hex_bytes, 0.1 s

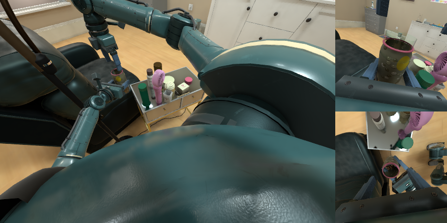R -245 294 467, 0 100 0, 71 0 -70, 87. L -246 403 472, 21 24 95, 98 0 -22, 59. Camera 571, 0 83 56, 100 0 0

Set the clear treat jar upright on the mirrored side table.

7F97FD8998008008003468008008008008008008C0
